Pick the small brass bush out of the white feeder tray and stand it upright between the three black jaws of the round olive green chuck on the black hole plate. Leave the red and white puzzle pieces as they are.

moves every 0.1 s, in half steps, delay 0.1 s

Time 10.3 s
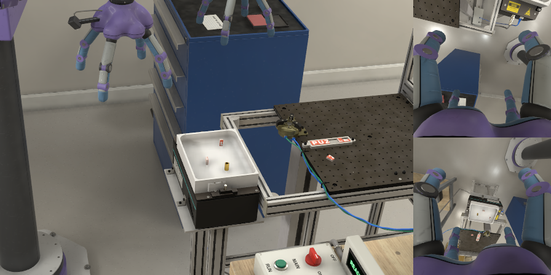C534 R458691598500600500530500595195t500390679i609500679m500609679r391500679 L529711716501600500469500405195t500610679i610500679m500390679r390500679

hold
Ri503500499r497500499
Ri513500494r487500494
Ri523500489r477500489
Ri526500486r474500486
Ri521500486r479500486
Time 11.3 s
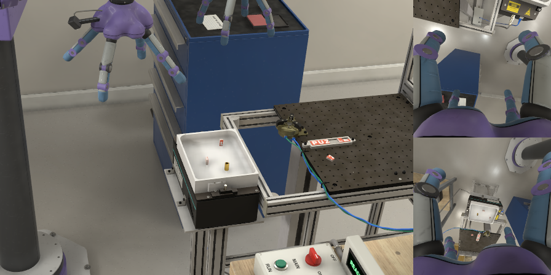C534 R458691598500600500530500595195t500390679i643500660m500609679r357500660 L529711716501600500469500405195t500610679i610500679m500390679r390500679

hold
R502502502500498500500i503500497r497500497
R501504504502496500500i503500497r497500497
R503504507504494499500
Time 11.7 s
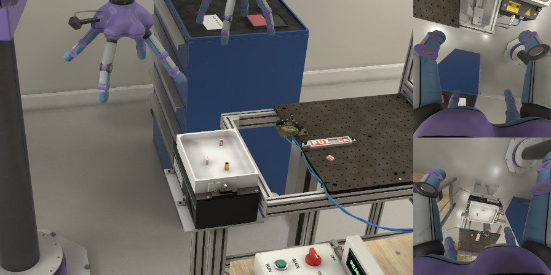C534 R458691598500600500529500596195t500390679i642500661m500609679r358500661 L528711716501600500469500405195t500610679i610500679m500390679r390500679

R505506509506492499500
R506508513506490499500i503500497r497500497
R508510515508486497500
R510512518511484495500i503500497r497500497
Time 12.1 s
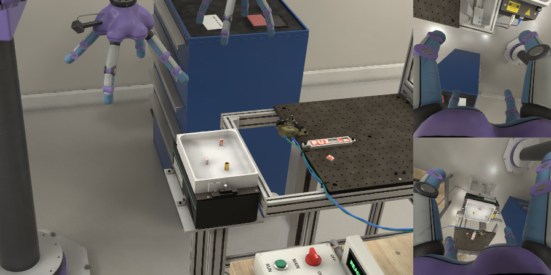C534 R460693601501600505521495598195t500390679i641500662m500609679r359500662 L528711716501600500469500405195t500610679i610500679m500390679r390500679

R511514520511482495500i503500497r497500497
R510514526511480495500i503500497r497500497
R512514528513478494500i506500495r494500495
R516518531517478492500
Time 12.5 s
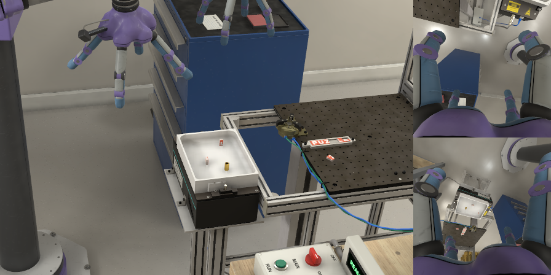C534 R462696606503599514506486599195t500390679i640500663m500609679r360500663 L528711716501600500469500405195t500610679i610500679m500390679r390500679

R517518535519476493500i505500496r495500496
R517516539520474491500i503500497r497500497
R519516539520472489500
R520514541522472485500
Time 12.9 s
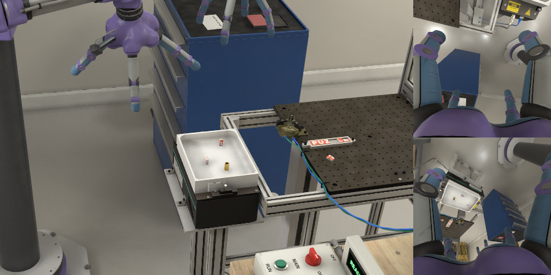C534 R466700614505596529486472595195t500390679i645500658m500609679r355500658 L529711716501600500469500405195t500610679i610500679m500390679r390500679

R522514546523472483500
R523512550525472481500
R523510552525472479500
R525508552525472477500
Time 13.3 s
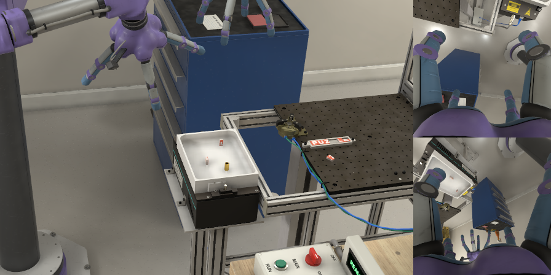C534 R470702625510588546463460584195t500390679i646500657m500609679r354500657 L529711716501600500469500405195t500610679i610500679m500390679r390500679

R527506552528474474500
R529502553528476472500
R529498553529478468500
R531494551531480466500
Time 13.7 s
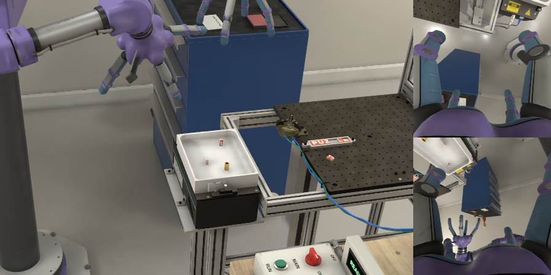C534 R475702637515574565439455566195t500390679i646500657m500609679r354500657 L528711716501600500469500405195t500610679i610500679m500390679r390500679

R534492547531484464500
R538488546532488462500
R541484540530492460500
R542480534530496458500
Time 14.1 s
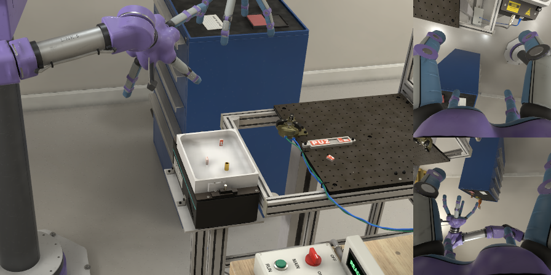C534 R483699647525553581421462549195t500390679i646500657m500609679r354500657 L529711716501600500469500405195t500610679i610500679m500390679r390500679

R545478527530502458500
R548476517530508460500
R551476507530512462500
R553476497527518466500
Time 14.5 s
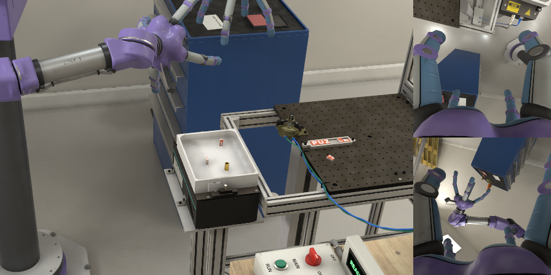C534 R493692651539525588414477545195t500390679i646500657m500609679r354500657 L529711716501600500469500405195t500610679i610500679m500390679r390500679

R555476486527524469500
R554478473525528477500
R554482463527528484500
R553484457526530490500
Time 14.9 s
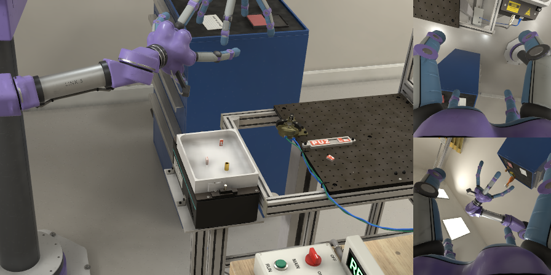C534 R506686645559498581420482557195t500390679i646500657m500609679r354500657 L529711716501600500469500405195t500610679i610500679m500390679r390500679

R552488449527530496500
R551490443526530502500
R549494438527528506500
R546496436529528510500
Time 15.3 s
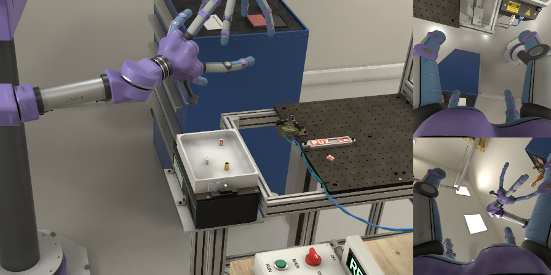C534 R515684634572487568432471567195t500390679i646500657m500609679r354500657 L529711716501600500469500405195t500610679i610500679m500390679r390500679

R544500432529528512500
R542506429528526516500
R540514429530526516500
R537520428530526518500
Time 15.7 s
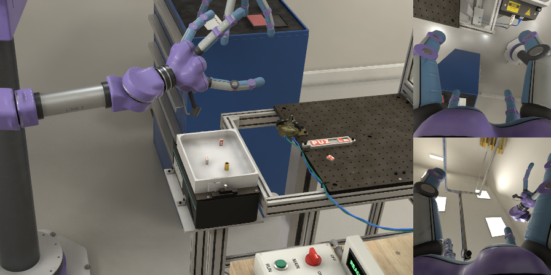C534 R524685618585483550449450570195t500390679i646500657m500609679r354500657 L529711716501600500469500405195t500610679i610500679m500390679r390500679

R535526428529524520500
R533532428529524522500
R528540431529524522500
R524548435529522524500
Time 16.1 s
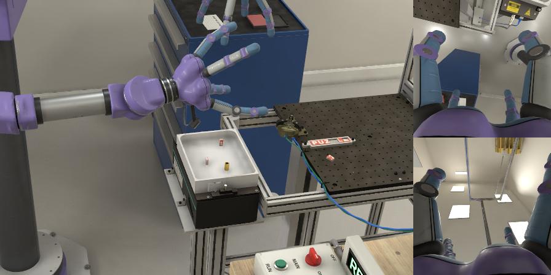C534 R531692603594488532469429564195t500390679i646500657m500609679r354500657 L529711716501600500469500405195t500610679i610500679m500390679r390500679

R521554436527520526500
R516556442527518526500
R514562447526518528500
R509566451526516528500
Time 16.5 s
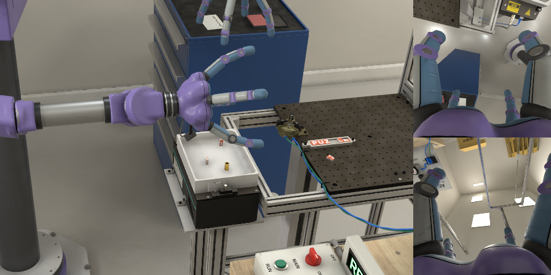C534 R535705590598502518492414550195t500390679i646500657m500609679r354500657 L528711716501600500469500405195t500610679i610500679m500390679r390500679

R507570454524514530500
R504572456520512531500
R504574460514510532500
R503576464505508535500
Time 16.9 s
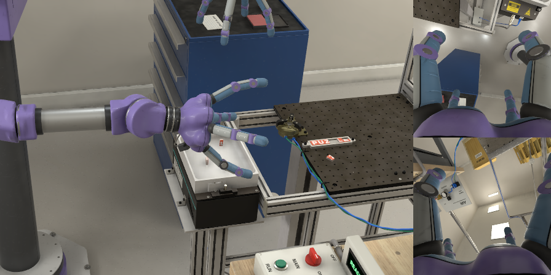C534 R535720580597521511516408537195t500390679i646500657m500609679r354500657 L529711716501600500469500405195t500610679i610500679m500390679r390500679

R503572468495504534500
R504562474486496530500
R503552480480490529500
R504544486474486527500
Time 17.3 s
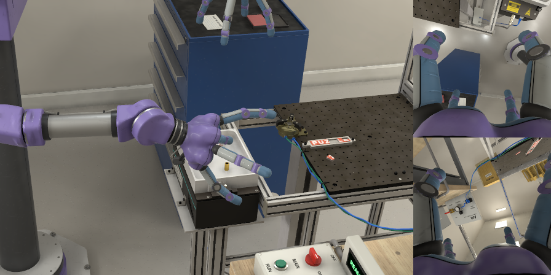C534 R536736574589545510536419547195t500390679i646500657m500609679r354500657 L529711716501600500469500405195t500610679i610500679m500390679r390500679

R503538492472482524500
R504534499471478522500
R504530503471474522500
R503526508471470520500
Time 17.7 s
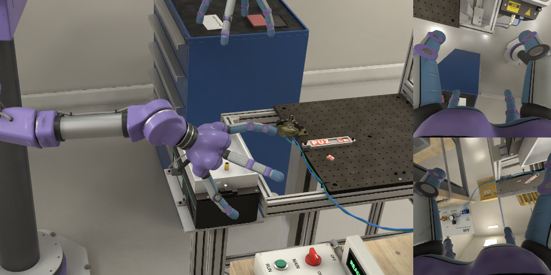C534 R536743574580559513537435566195t500390679i646500657m500609679r354500657 L528711716501600500469500405195t500610679i610500679m500390679r390500679

R502522512473468518500
R500520516473466518500
R499516522475462517500
R498512526478460515500
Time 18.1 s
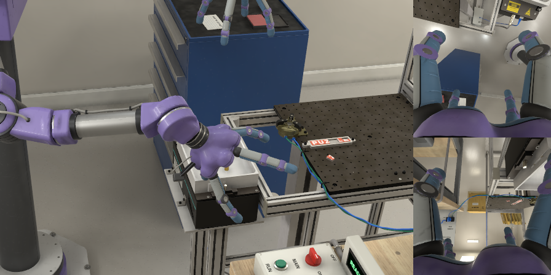C534 R536748578567572519524454586195t500390679i646500657m500609679r354500657 L529711716501600500469500405195t500610679i610500679m500390679r390500679

R498510528478458513500
R497506532480456511500
R497502534482456510500
R495498534482456510500
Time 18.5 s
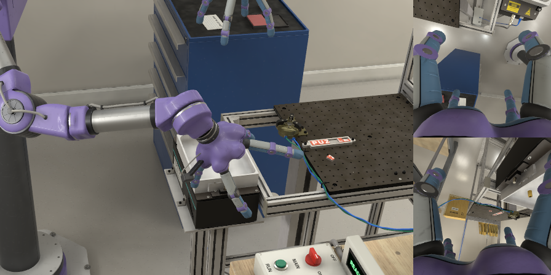C534 R535749585554580527498469595195t500390679i646500657m500609679r354500657 L529711716501600500469500405195t500610679i610500679m500390679r390500679

R495496534483454508500
R495494534485452506500
R495492534487452506500
R495490534487454504500
